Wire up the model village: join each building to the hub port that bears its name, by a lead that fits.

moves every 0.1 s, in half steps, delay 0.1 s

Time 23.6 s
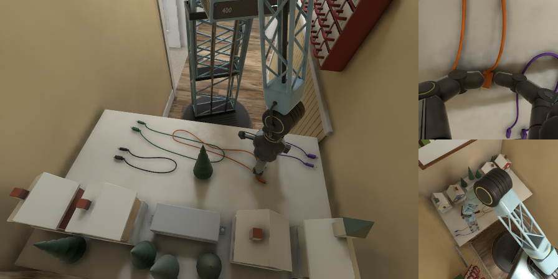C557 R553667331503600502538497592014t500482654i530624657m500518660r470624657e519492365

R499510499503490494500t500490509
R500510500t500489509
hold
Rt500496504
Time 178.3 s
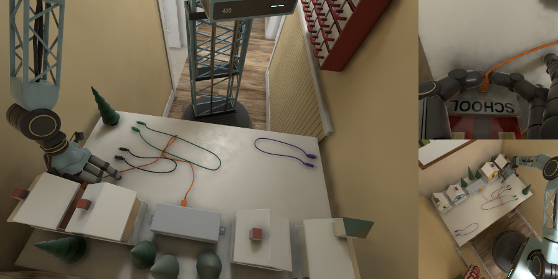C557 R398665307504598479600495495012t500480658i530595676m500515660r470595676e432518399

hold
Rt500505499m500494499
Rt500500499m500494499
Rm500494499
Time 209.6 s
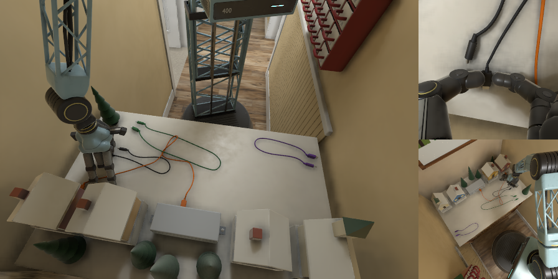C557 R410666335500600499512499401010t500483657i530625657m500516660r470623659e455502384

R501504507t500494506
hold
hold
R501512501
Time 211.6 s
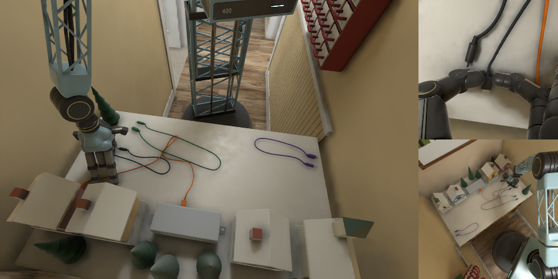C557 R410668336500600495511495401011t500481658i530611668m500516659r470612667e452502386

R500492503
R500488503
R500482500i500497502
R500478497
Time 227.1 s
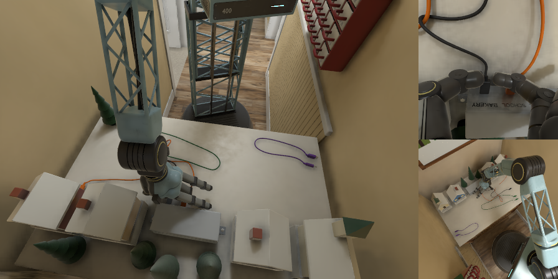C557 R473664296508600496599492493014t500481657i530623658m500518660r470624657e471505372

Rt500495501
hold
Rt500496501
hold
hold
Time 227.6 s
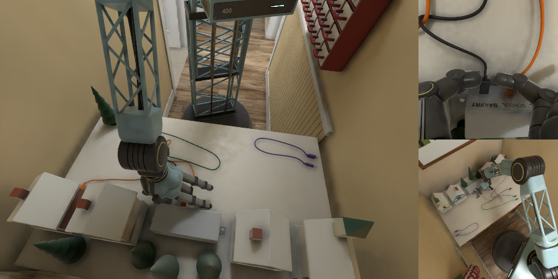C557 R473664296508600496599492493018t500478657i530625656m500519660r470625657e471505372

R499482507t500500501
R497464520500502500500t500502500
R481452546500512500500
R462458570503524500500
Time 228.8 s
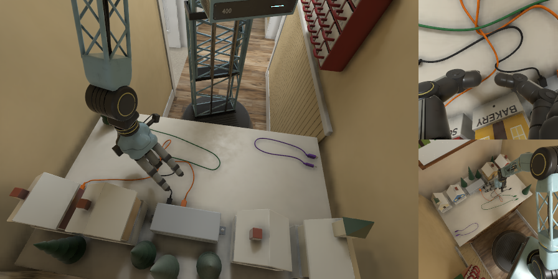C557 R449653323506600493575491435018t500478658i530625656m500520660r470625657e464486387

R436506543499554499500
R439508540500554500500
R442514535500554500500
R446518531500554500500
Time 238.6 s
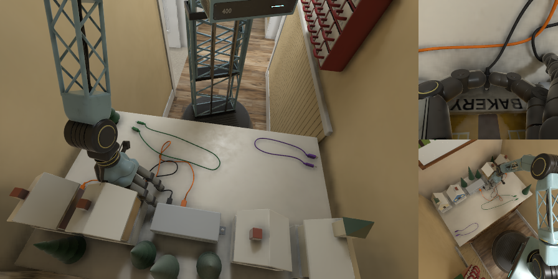C557 R437665299505598482599493489003t500484658i530595676m500511661r470594676e449508386

Rt500510494m500484490
Rt500511493m500483489
Rt500512493m500481488
Rt500514492m500479486
R499498496
hold
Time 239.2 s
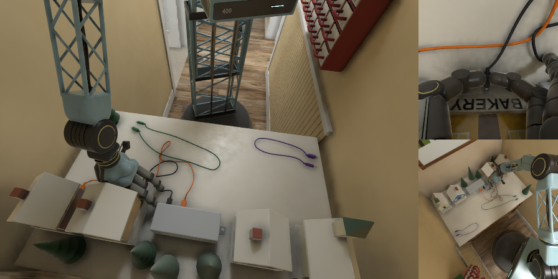C557 R437664299505598482599493489003t500485659i530594676m500511661r470594676e449509386

hold
hold
hold
hold
R500498494
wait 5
R499496493
R500496492
R500494492
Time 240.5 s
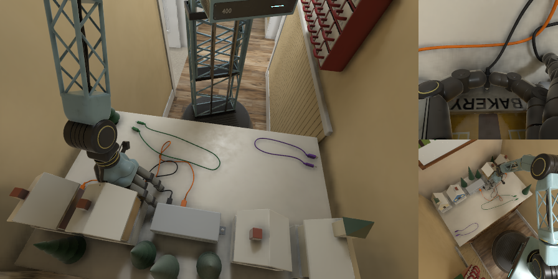C557 R437664299505598482599493489003t500485659i530594676m500511661r470594676e449509386

R500494492
hold
R500496492
hold
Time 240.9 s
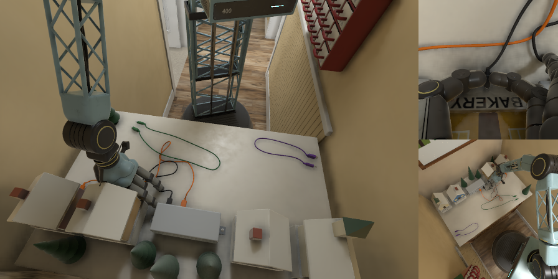C557 R437664299505598482599493489003t500485659i530594676m500511661r470594676e449509386

hold
R500496492
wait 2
R500496489
hold
R500496489
R500496489
R500496489
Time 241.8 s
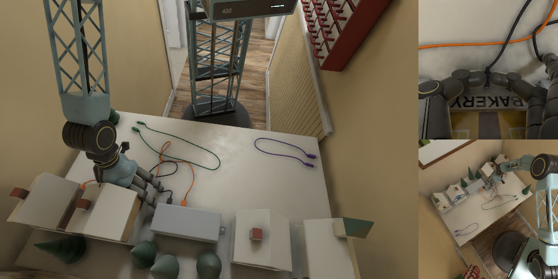C557 R437664298505598482599493489003t500485659i530594676m500511661r470594676e449509386

R500496489
R500498489
R500498489
hold
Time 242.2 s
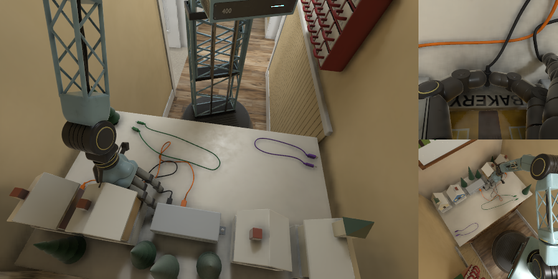C557 R437664298505598482599493489003t500485659i530594676m500511661r470594676e449509386

R500498489501500501500
hold
hold
hold
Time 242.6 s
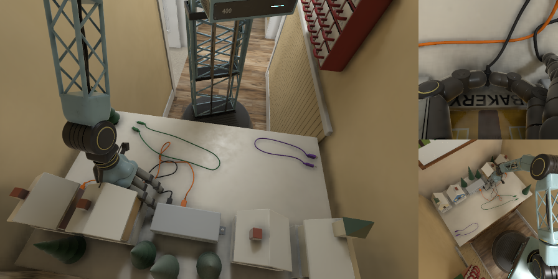C557 R437664298505598481599493489003t500485659i530594676m500511661r470594676e449509385

hold
R500496492t500512492i500503498m500480487r500503499
R501496493t500506496i500515492m500490493r500511494
Rt500499498i500522488m500501497r500523486
R501496496t500497499i500521487m500505499r500523485
R504498501501498501500t500496500i500518486r500520488
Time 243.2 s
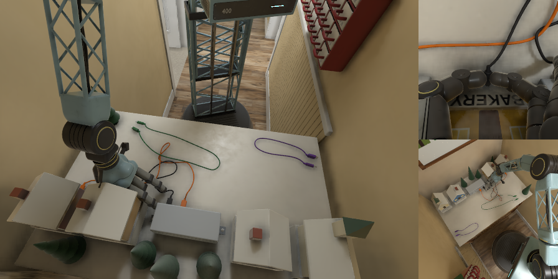C557 R437664298504598481599493489004t500485657i530612667m500513660r470599674e449509385

R507500510500496503500i500506495m500504500r500522486
R511500517499494504500i500505495r500524483
R515504521i500505496m500501500r500528479
R517504514500494503500m500499500r500530476
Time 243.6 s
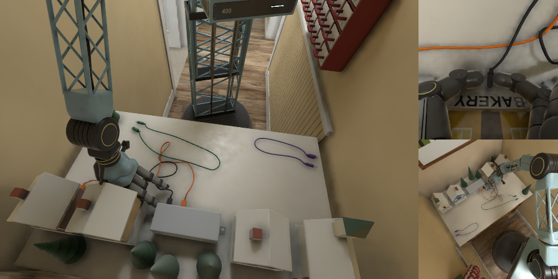C557 R436664299501598480599497489012t500482658i530619662m500517660r470603673e451506385

Rr500532473
Ri500505496
Rm500498500r500531474
Ri500502498r500533471
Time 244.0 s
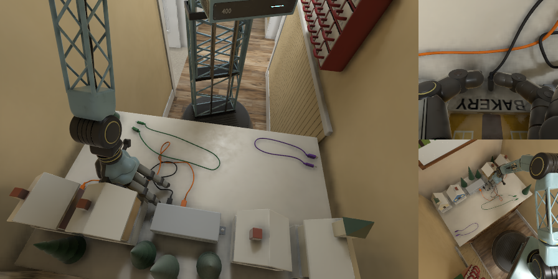C557 R436664301500598480599498488013t500481658i530624658m500518661r470606671e452505385

R518500502501490499500m500497499r500534469
R520500500501486496500r500536466
R520500500501484493500m500496499r500538464
R511498500500484492500m500498499r500523475
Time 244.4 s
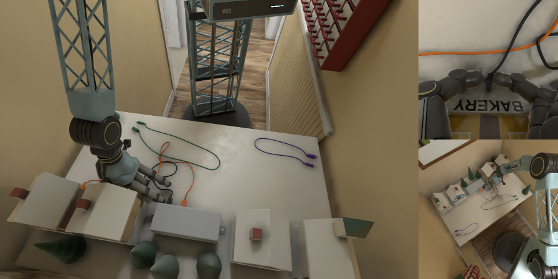C557 R438664301502598480599496491012t500481658i530625657m500516660r470632650e451506385

R497498503501488493500t500501500m500500499r500495506
R494500503500494494500m500501500r500492509
R499500501500498497500r500493507
hold
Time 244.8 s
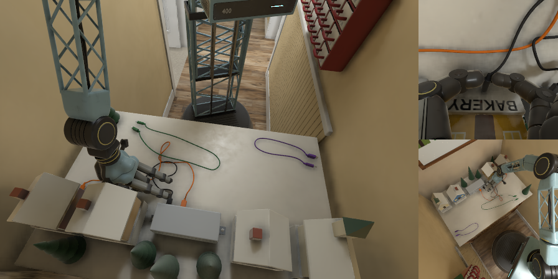C557 R438664301507598481600492497010t500482658i530625657m500515660r470630652e446508388

Rr500497503
hold
R503500500r500499501
hold
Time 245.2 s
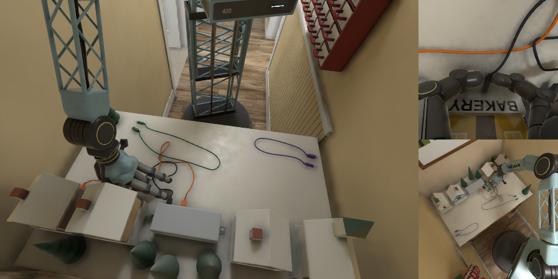C557 R438664301508598481600492497010t500482658i530625657m500516660r470626656e445509389

hold
hold
R501500501
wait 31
Rt500501500m500499501
Rt500505500m500496501
Rm500495500
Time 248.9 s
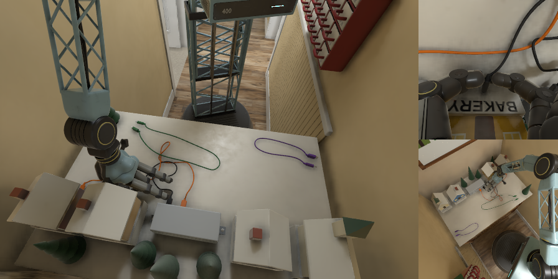C557 R438664301508598481600492497010t500482658i530625657m500515660r470625657e446509389

Rt500505500m500494500
Rt500499499m500494499
R501500499m500494499
Rt500503498m500497498
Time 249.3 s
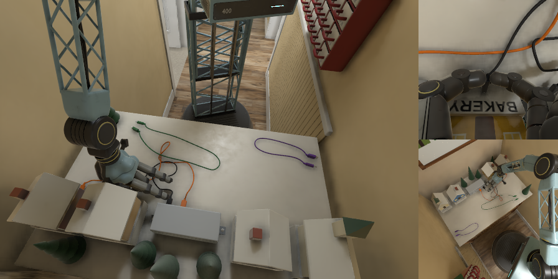C557 R438664301508598481600492497004t500484659i530625657m500512661r470625657e446509389

Rt500506497i500496503m500495496r500496503
Rt500510496i500493506m500491494r500493506
Rt500511494i500493506m500487492r500493506
Ri500492506r500492506
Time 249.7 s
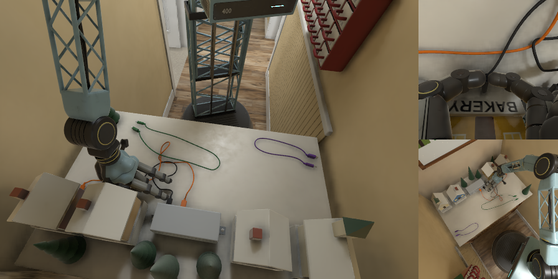C557 R438664301508598481600492497002t500484659i530621660m500509660r470621660e446509389

Rt500510494i500492506r500492506
R500500492i500492506r500492506
R499500484i500492505m500488493r500492505
R499498482i500492505r500492505
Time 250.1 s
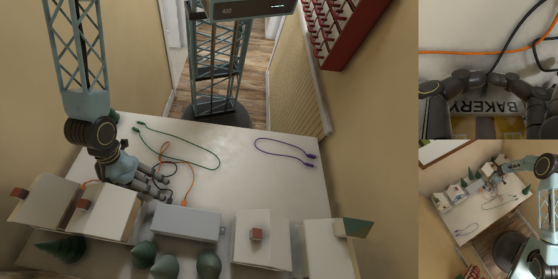C557 R438665301508598482600492496000t500485659i530612667m500508659r470612667e446509388

Rt500510494i500492505r500492505
R500496489i500492504r500492504
R502496490
hold
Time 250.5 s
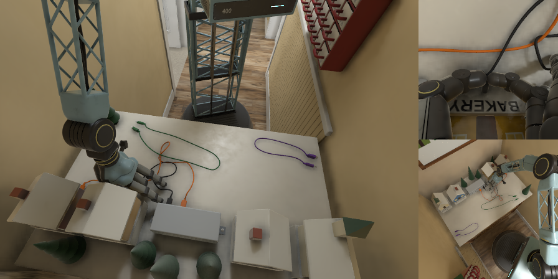C557 R438665300508598482600492496000t500485659i530602673m500508659r470602673e446510388

R502496487i500495502r500496502
R500494486
hold
hold
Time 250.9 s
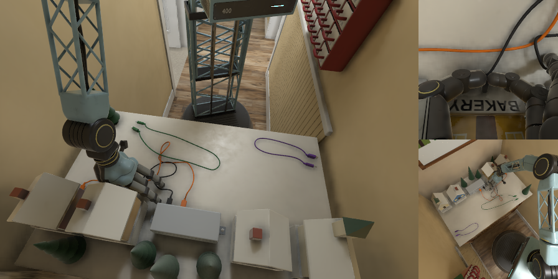C557 R438665300508598482600491496000t500485659i530595676m500508659r470596676e446510388

R500492486
hold
R500492486
hold
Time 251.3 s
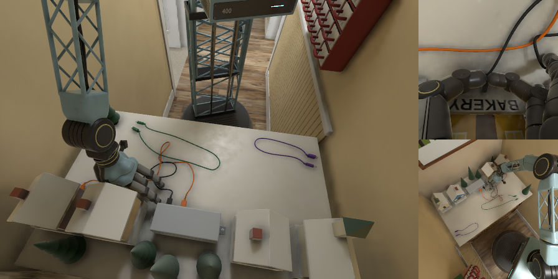C557 R438664300508598482600491496000t500485659i530595676m500508659r470595676e446510388

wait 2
R500494492i500502499m500489493r500501499
R500494494t500504496i500512494m500496497r500511494
Rt500497499i500517491m500506500r500521487
Rt500493500i500522487m500510501r500522486
Ri500516489m500510501r500516489
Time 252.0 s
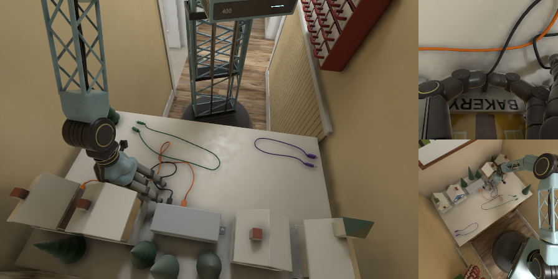C557 R438664300508598482600492496003t500484659i530605671m500510659r470605671e446509388

Rt500495499i500513490r500510492
Rt500498499m500502500r500507495
Rt500500499i500504496
hold
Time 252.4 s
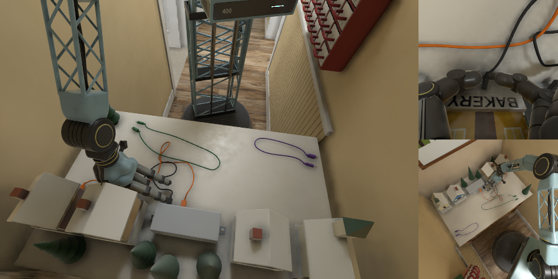C557 R438664299508598481600492497018t500478658i530623658m500519660r470623659e446509388

Ri500501499
Ri500505496
R499498501i500505496
Ri500502498
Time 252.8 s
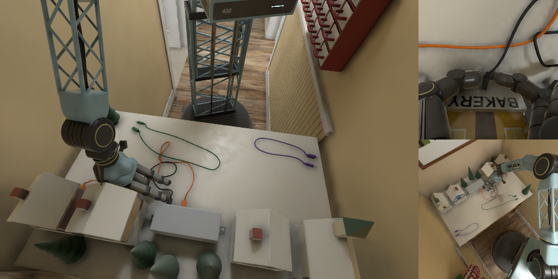C557 R438664299508598481600492497017t500479658i530623659m500519660r470625657e446509388

hold
Ri500501499
hold
R501490510t500503500i500502498m500497500
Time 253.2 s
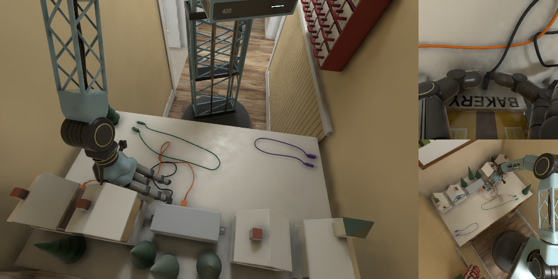C557 R438663299508598481600492497017t500479658i530623659m500519660r470625657e446509388

R503476525t500501500i500501499m500498499r500499501
R505462551503504500500t500504498i500499501m500494497r500495504
R506458578508512503500t500502500i500502498m500498500r500500499
R505458593514524503500t500502499i500502498m500497499r500499500
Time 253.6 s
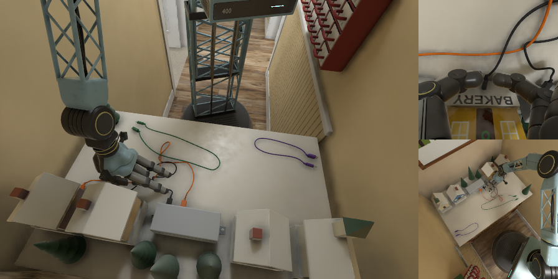C557 R438658307507598482600492495011t500481657i530622660m500515658r470622659e446503391

R502458602516536502500t500499501i500503497m500501502r500503497
R495468598514544500500t500500501m500499500r500502499
R491482585511552500500t500503499i500500499m500495498r500499502
R488496571508556500500t500501501i500504496m500501501r500501500
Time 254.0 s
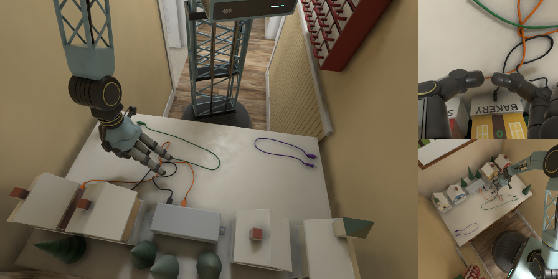C557 R438651327502599489595495468010t500482658i530622660m500514659r470625656e453487395

R485502562508556500500i500503497
R485504562507556499500t500499501i500503497
R485502559507558499500i500503497
R488502556507558499500i500503497
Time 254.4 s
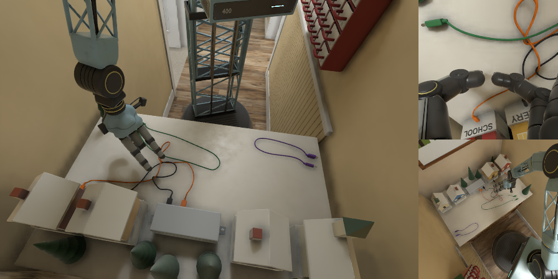C557 R434651340499600494573497432010t500483658i530619662m500515660r470624658e459481395

R491502551504556499500i500506494
R491504548504556499500
R491506545504556499500
R491510540504556499500
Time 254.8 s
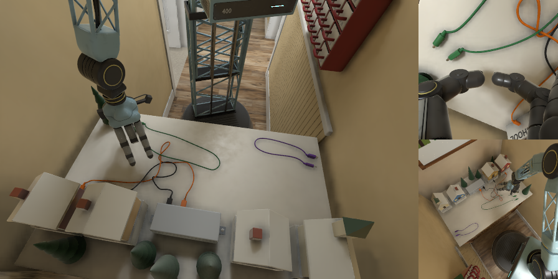C557 R432652351499600497540498408010t500482658i530618662m500516660r470624658e462478395

R493514535501556499500
R493518532501556499500
R491520531501556499500
R491520528501554499500
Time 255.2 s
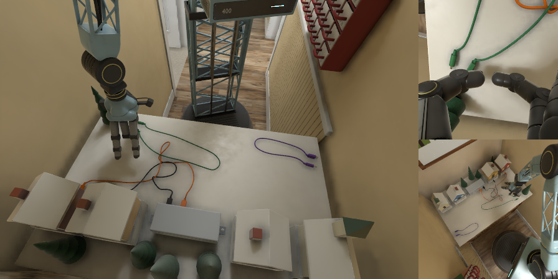C557 R430655358499600499499499400010t500482658i530619662m500516660r470624658e463479394

R493518530501550499500
R494514525501542499500
R497508517501530499500
R498504510500518500500
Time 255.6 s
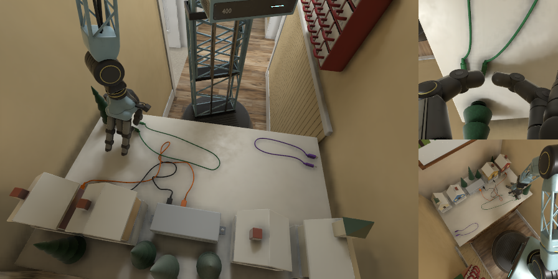C557 R429658364500600500466500406010t500482658i530619662m500516660r470624658e462482392

hold
hold
R501500499
hold
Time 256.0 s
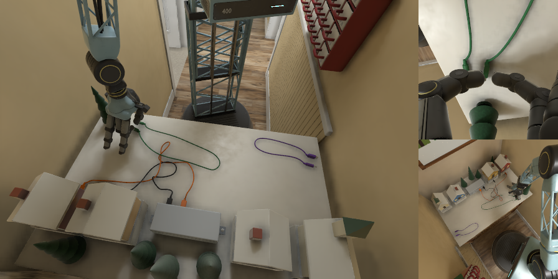C557 R429659365500600500461500408010t500482658i530619662m500516660r470624658e462482392

hold
R503508509500504500500t500502500m500498500r500501499
R503516514501506499500t500505500m500495500
R503522511501506499500m500495500
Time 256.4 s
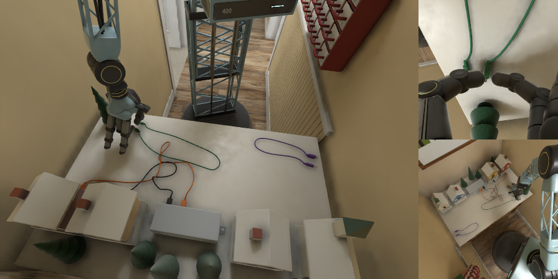C557 R429660366500600500459500409008t500483658i530619662m500515660r470624658e462482392

R501520504t500505500m500495500
R501514501t500504500m500495500
R500508500t500504500
Rt500500499i500505495m500498499r500501499
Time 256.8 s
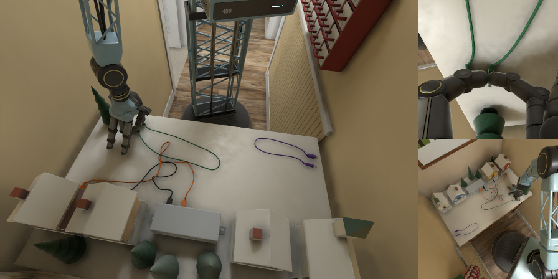C557 R429663367501600501458501409000t500488658i530619662m500509661r470623658e460485391

Rt500500499i500505496m500498499r500500499
Rt500501499i500504496r500499500
Ri500503497m500498499
hold
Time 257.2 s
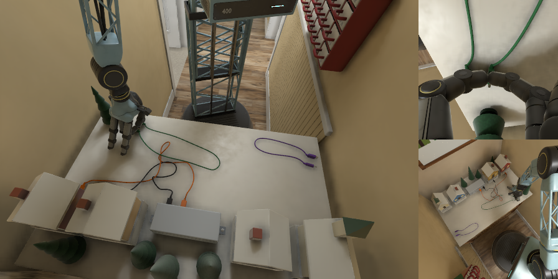C557 R429664367501600501458501409000t500488658i530620661m500509661r470619662e460485391

R501500501
R501498504r500505496
hold
hold
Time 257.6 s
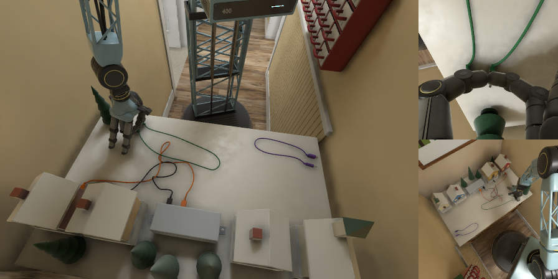C557 R429664367501600501458501409000t500488658i530617663m500509661r470619662e460485391

hold
R501502499
hold
R501502499
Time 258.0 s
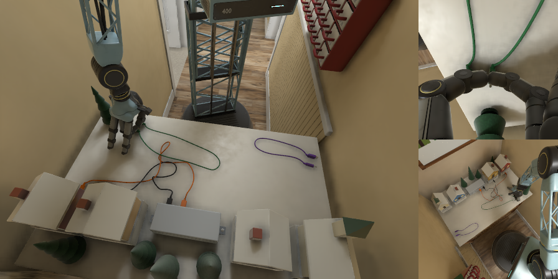C557 R430664367501600501458501409000t500488658i530617663m500509661r470622660e460485391

hold
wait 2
R500502500
R500506500499500501500
R500506500
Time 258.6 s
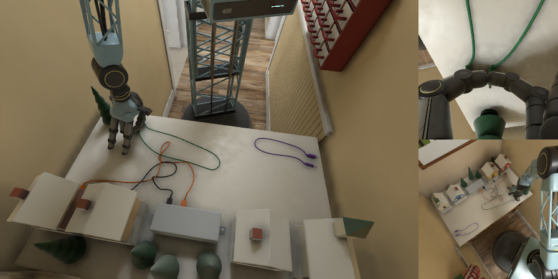C557 R430664367500600501458501409000t500488658i530617663m500509660r470622660e460486391

R501506501
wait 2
R501504501
R501502501
R499502496
R494502491
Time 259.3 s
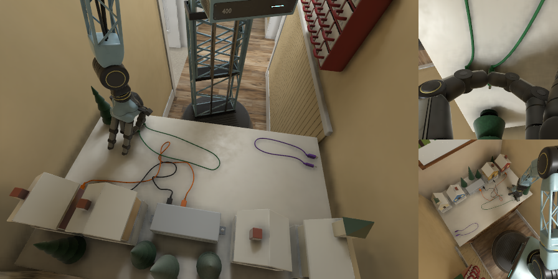C557 R430664367500600500458500409000t500488658i530617663m500508660r470622660e460486391

R493502487
R493502490
R494502489
R494504489
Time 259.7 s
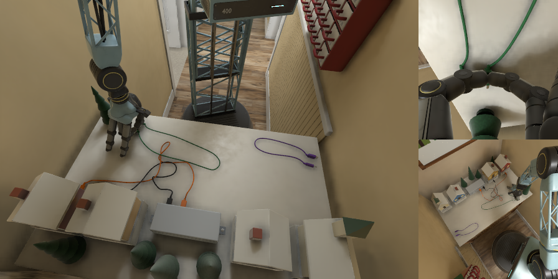C557 R428664365500600500458500409000t500488658i530617663m500508660r470622660e460486390

R496506490
R496508493
R497510497
R499512499
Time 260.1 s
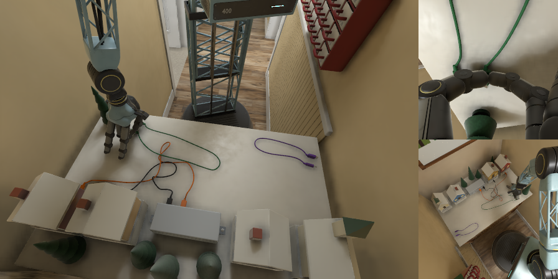C557 R427665362500600500458500409000t500489658i530617663m500509661r470622660e460488389

R500510500
hold
hold
hold
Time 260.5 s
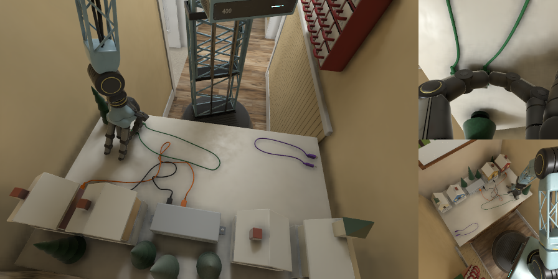C557 R427666362500600500458500409000t500489657i530617663m500510661r470622660e460489388

R500500500
hold
hold
hold
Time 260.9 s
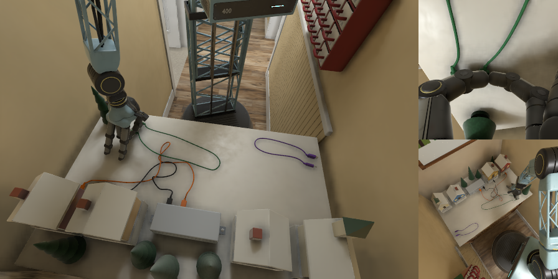C557 R427666362500600500458500409000t500489657i530617663m500509661r470622660e460489389

hold
R500500500
hold
hold
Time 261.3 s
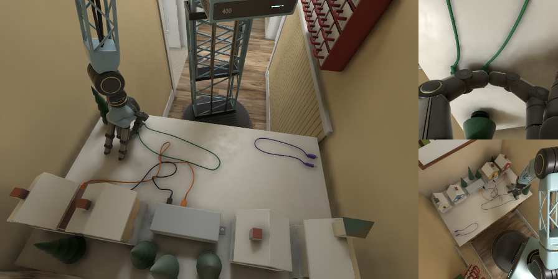C557 R427666362500600500458500409000t500489657i530617663m500509661r470622660e460489389

hold
R501502501i500503497
R503504503500502500500t500499500m500499499r500501499
R503504506t500496500i500503497m500503499r500502498
R501502507t500493501m500506500r500503497
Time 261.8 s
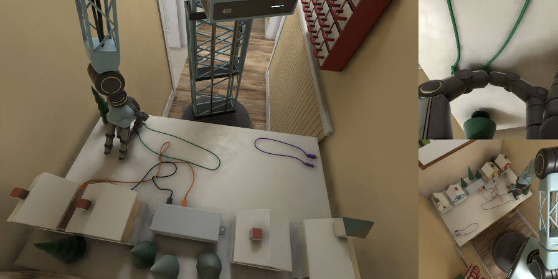C557 R427666362500600500457500410000t500489657i530616665m500509661r470622659e460489389

R501502507t500493501m500506500
R501502507t500493501i500506495r500504496
hold
R501504501t500496502r500504496
